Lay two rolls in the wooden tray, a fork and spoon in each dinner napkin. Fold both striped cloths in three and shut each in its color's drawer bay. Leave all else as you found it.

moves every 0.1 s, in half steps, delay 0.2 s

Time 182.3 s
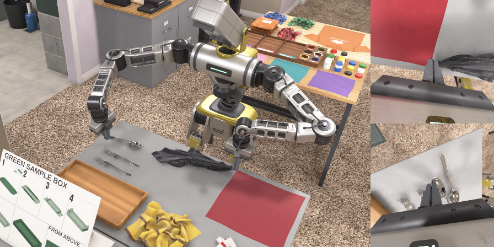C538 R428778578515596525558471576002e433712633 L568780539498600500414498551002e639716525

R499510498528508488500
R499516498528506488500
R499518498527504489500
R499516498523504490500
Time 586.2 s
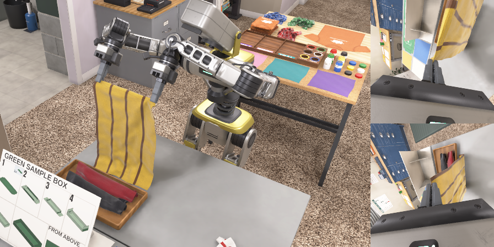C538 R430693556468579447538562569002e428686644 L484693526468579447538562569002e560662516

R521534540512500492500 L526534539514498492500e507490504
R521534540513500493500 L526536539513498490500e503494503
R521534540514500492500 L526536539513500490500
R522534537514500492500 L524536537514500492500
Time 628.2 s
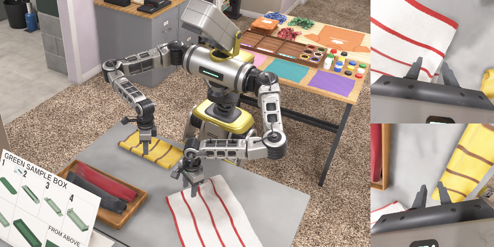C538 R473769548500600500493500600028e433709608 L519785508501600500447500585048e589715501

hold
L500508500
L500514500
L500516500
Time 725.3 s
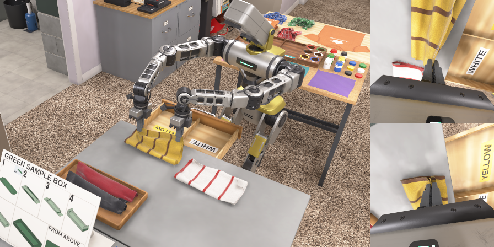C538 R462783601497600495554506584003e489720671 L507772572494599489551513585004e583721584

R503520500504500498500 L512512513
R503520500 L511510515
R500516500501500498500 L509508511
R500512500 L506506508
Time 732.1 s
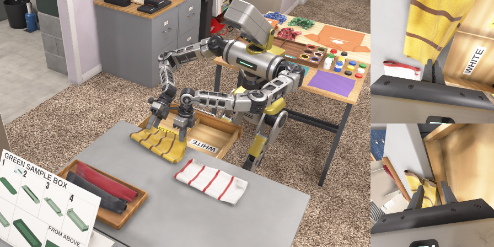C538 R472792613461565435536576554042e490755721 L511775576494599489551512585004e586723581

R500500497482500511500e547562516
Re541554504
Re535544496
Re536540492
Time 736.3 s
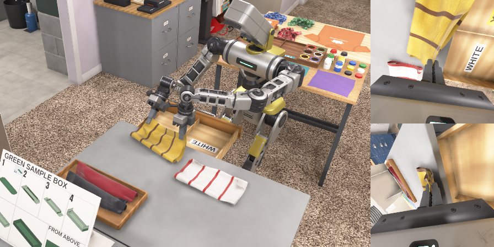C538 R470778611464573441545568557004e509779700 L510771576494599489556513582004e586721581

R496456499521504481500e447440460 L498472496500506500500
R497456500521504481500e452436461 L497468497498508499500
R497454500522504484500e458434463 L497468497498508499500
R497454500522504484500e465434464 L496468499500506500500
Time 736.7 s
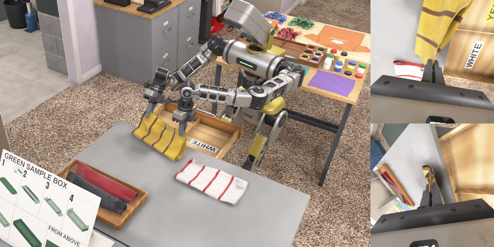C538 R469769611473585455555552566004e497765692 L510765575494599489560513579004e585717582

R497456503522504484500e469434465 L497466497500506500500
R499456504522506484500e475436468 L496466499498508499500
R499456507520506486500e480434472 L494466500498510499500
R503456508520506486500e478426483 L494466500498510499500
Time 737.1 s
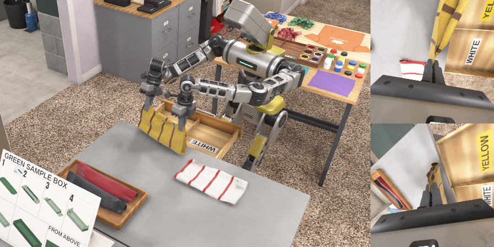C538 R469759612482594471563533570004e490751684 L509757575493599489564513576004e584714583

R503460508520508486500e475418492 L494468500500508500500
R501466508516508487500e480426499 L494474500500506500500
R501474508511504491500e487446502 L497480500498506499500
R500488506505502497500e494474500 L499488502
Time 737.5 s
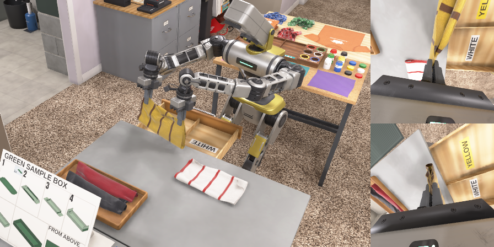C538 R469750614491599486569516570004e486734681 L508751575493599489569513571004e582710586

R500498500
hold
hold
hold
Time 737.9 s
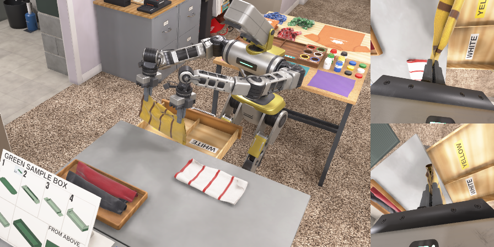C538 R469749614492599489570513570004e485731682 L508749575493599488570513570004e582709586

hold
hold
hold
hold
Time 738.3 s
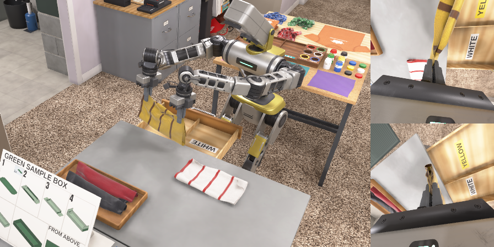C538 R469749614492599489570513570004e485731682 L508749575493599488570513570004e582709586

R506500508500506500500 L497500497500506500500
R514500515497514500500e493500518 L493500496502512501500
R519500521497520500500e491502529 L490500496500520503500
R525498527497524500500e491500529 L487500494499526504500
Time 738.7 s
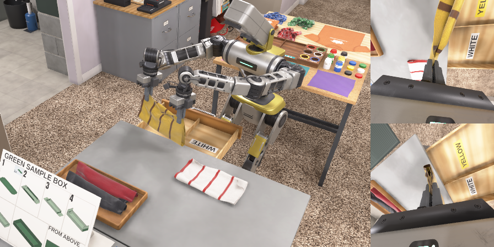C538 R471749616492599488573514566004e484731684 L507749574493599489573513567004e581709587

R527500526499528502500e492502530 L487500494497528503500
R529500525499528502500e493500526 L485500495497528503500
R530502523497528500500e493494523 L485502495499526504500
R531500522497528500500e493490523 L486500498499526504500
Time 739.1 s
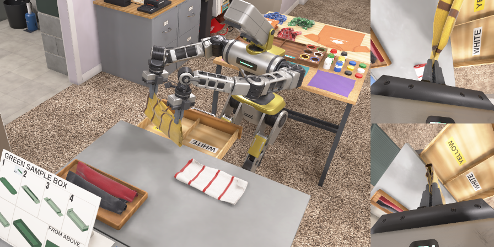C538 R477749621488599488585516550004e483732690 L504749573488599490585515550004e581709588

R533498520499526502500e496494517 L486500498496528505500
R532500517500526500500e496490510 L487500500496528505500
R531502516500528500500e496488510 L486500501496526505500
R532502515500528500500e498488506 L486500501496526507500
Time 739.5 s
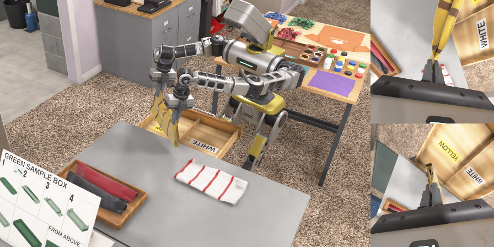C538 R484749626485598490593518531004e482730694 L501749573483598491593519531004e580709588

R535504512501528498500e497484503 L485502503496526507500
R536504510501528498500e498482499 L485504503495526506500
R536506510504526498500e501484490 L482502506495526506500
R539506507506526500500e500482487 L483502504495524506500
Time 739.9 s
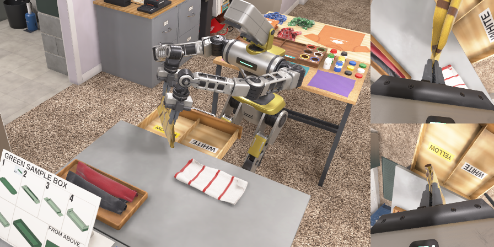C538 R491750629483598493598518511004e481726695 L498750573477597492596524511004e581710587

R540508506506528500500e502482483 L483504504493524508500
R539508504506528500500e503480481 L485504505493524508500
R530506502506522500500e502486486 L488504505495520506500
R521504500503514500500e502488489 L490504505496514505500
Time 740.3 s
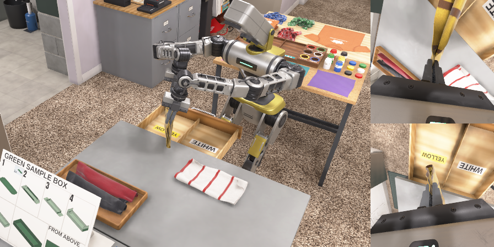C538 R500751630482598501598518491004e481722691 L494751574470595493595529492004e581712587

R513504500501508498500
hold
hold
hold
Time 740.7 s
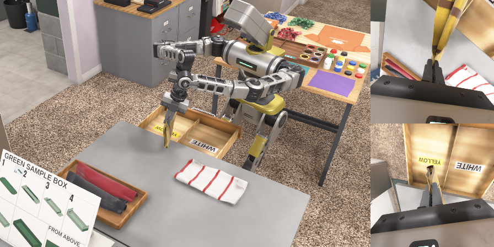C538 R503752630483598504597517484004e482721689 L493751575468594493594531486004e581712587

hold
B500500498
B499500489
B498500474
L499498504498502499500 B497500457
R497500503 B496500444
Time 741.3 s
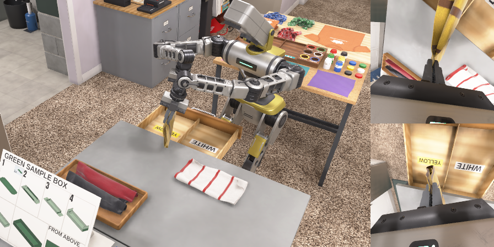C538 R502752633483598504597517482004e482721694 L491751578468594494594531484004e578712588

L498500503 B495500437
B495500435
B495501438
B496501447
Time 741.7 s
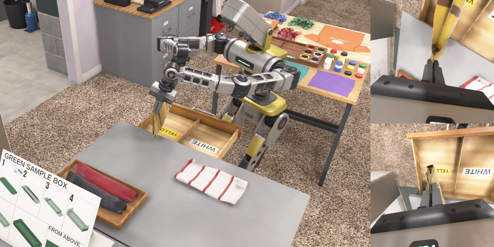C538 R496752653484599507592517466004e488721718 L476751601468595499589530467004e562712597

B497500460
R501500498 B498500477
R501500498 L501500496
R501498496502500501500 L502500494
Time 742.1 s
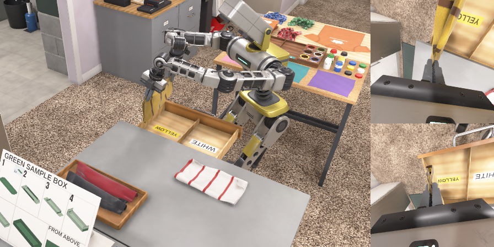C538 R494752670486599509586517452004e495721734 L466751622468595504583530454004e553712604

hold
hold
hold
hold
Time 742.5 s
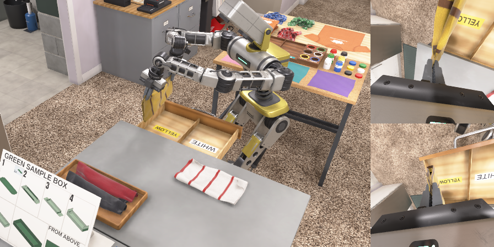C538 R495752670485598510586518452004e495721733 L467751622468595504583530454004e553712603

hold
hold
hold
hold
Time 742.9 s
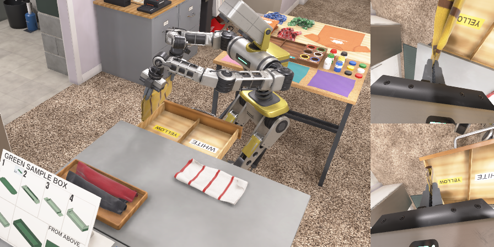C538 R495752670485598510586518452004e495721733 L467751622468595504583530454004e553712603

hold
hold
hold
hold
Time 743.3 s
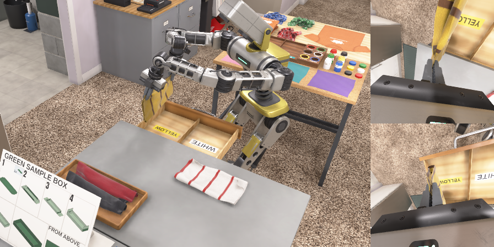C538 R495752670485598510586518452004e495721733 L467751622468595504583530454004e553712603

hold
hold
hold
hold
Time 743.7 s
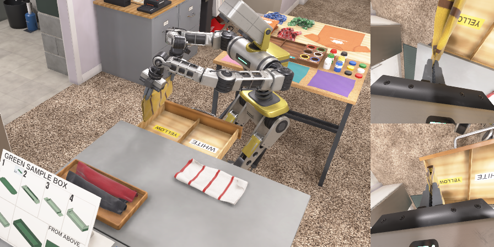C538 R495752670485598510586518452004e495721733 L467751622468595504583530454004e553712603

hold
hold
hold
hold
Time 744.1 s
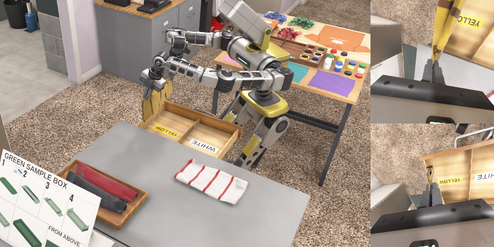C538 R495752670485598510586518452004e495721733 L467751622468595504583530454004e553712603

hold
hold
R500508500 L497508501501500503500
R498520499e500500511 L494518504
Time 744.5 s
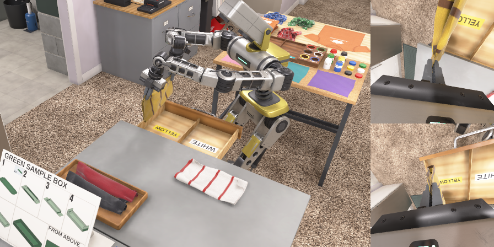C538 R495752670485598510586518452004e495721733 L467751622468595504583530454004e553712603

R496532500e501492513 L491530507500500504500
R496538500e501492515 L488536510502500507500
R498542499e501494513 L488540508503498508500
R498542499e501492513 L489540507502498507500
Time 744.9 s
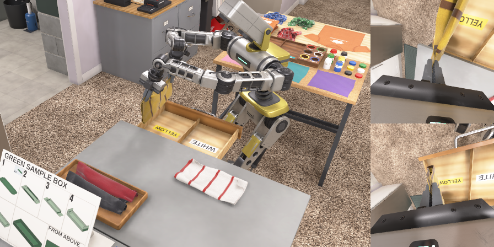C538 R494757670485598510586518452004e496720735 L465756623465594505582533454004e553716602

R496542500e501496509 L491540507500500504500
R496542500498500499500e500508506 L491540507502500505500
R500544500e502512507 L492540503
R500544500e501516503 L495540502501500503500
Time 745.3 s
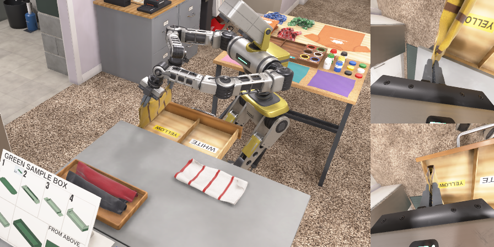C538 R493766670485598510586518452004e496720737 L463765625461592506581537455004e553721602

R498542499 L497538503
R499542502 L497540503
R500542500 L497540501
R500544500 L499540502
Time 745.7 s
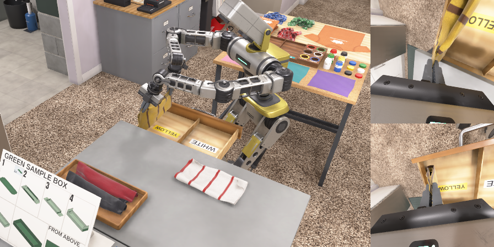C538 R493776670486599509586517452004e496724737 L462774625459591507580539455004e553726602

R501542498 L502540501
R503538497 L506536496
R514530492 L518526487497500497500
R521520489 L529516481
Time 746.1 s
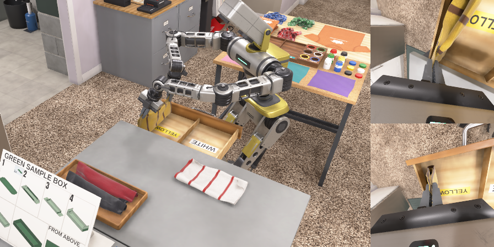C538 R493786670486599509586517452004e496728737 L462783626459591507580539455004e554731602

R527516485 L535512477498500495500e517502461
R528516483 L536514477498500495500e519496460
R528516483 L536514479497500497500e519502462
R529518485 L536516479497500497500
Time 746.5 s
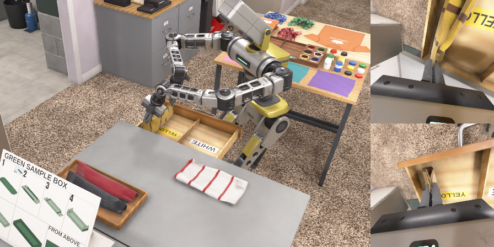C538 R498790667485599509586517452004e496730733 L468786621462592505582536454004e558732594

R527518485 L535518481500500496500
R525520486 L532520482500500496500
R525520486499500502500 L531524482497500497500
R522522487 L531526482497500497500
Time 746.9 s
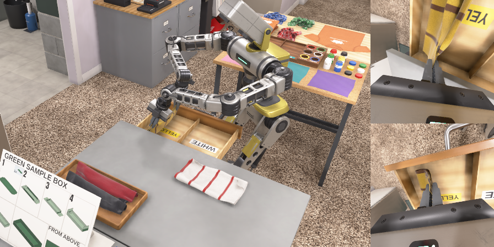C538 R504794664485599509586517452004e496733728 L476790617464593503582533454004e562734587

R521522489501500503500 L527528485500500496500
R519524490 L525532486500500496500
R519526490 L525534486497500497500
R519528490502500501500 L525532486496500499500
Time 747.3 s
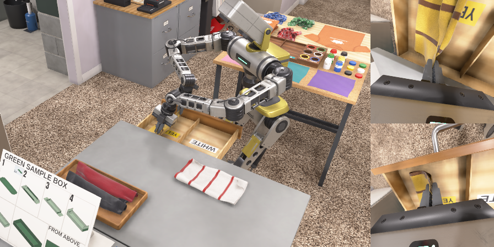C538 R509799661484598510586519452004e497736724 L482796613467594502583530454004e566737583

R519528490501500503500 L523532485496500499500
R516528491501500503500 L522536487495500496500
R514530490501500503500 L519536488495500496500
R514530492501500503500 L519536490498500495500
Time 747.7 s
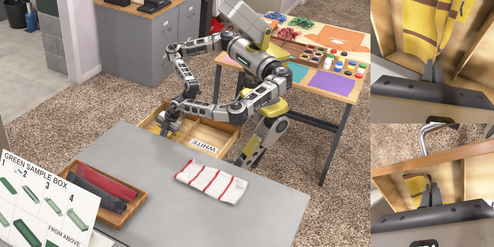C538 R513805659483598510586520452004e498740719 L487804610469595499584527453004e569740580

R511522494 L514530492498500495500
R508516495 L508520495497500497500
R505510498 L504510500
R503504499500500500500 L503504499
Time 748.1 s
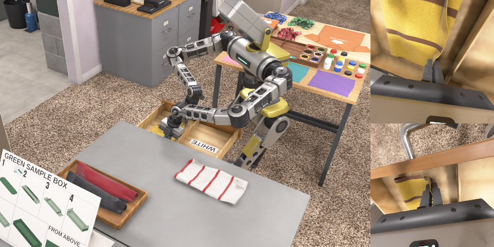C538 R516811657481598511585522452004e499743716 L491810608472596497585523452004e570742580

hold
hold
R500504500500500500500
R500500500
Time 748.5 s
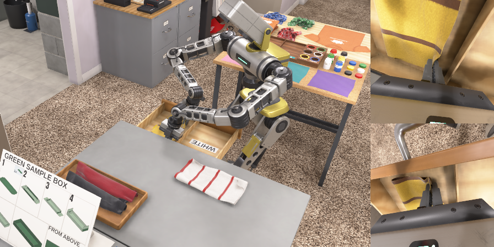C538 R516811657480597511585523452004e499743716 L491811608472596497585523452004e570743580

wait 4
R500502500
R502502501500500500506 L500502500500500500506
hold
R503502499500500500507 L503500499500500500504
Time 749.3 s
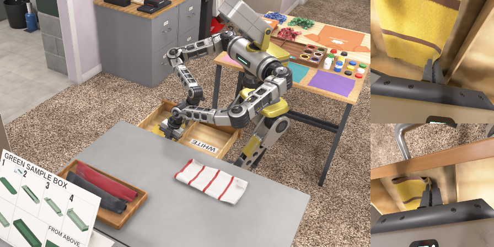C538 R516811657481597511585523452008e499743716 L491811608472596497585523452009e570743580

R503500497
R506498496500500500505 L503498497500500500504
R506492496 L503496497
R508486497 L505490498
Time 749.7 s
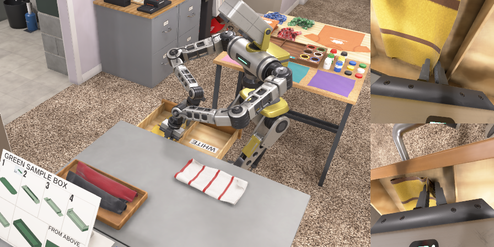C538 R517811657481597511585523452020e499743715 L492811608472596497585523452017e571743580

R506476496 L505478498
R504468495 L505466498
R504464495499500497500 L505462498499500497500
R502462494500500496504 L504462500497500497500
